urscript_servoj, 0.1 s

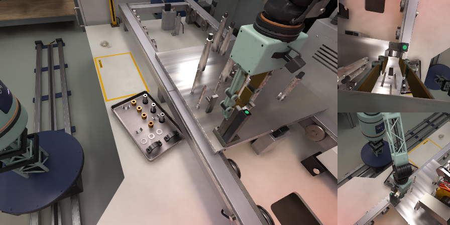R joints 25 50 86 -4 43 67, 830 -396 331, 0 -5 -100, -100 0 0, 42. Torso joints 161. Base. Camera 472 -614 727, 31 53 -79, 91 -39 9
servoj([0.4417, 0.8675, 1.5056, -0.0716, 0.7443, 1.1770])
rq_move(194)
set_torso([0.161])
set_base([0.000, 0.000, 0.0000])

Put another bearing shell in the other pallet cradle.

servoj([0.4410, 0.8623, 1.5108, -0.0702, 0.7425, 1.1766])
rq_move(193)
set_base([0.000, 0.000, -0.0001])
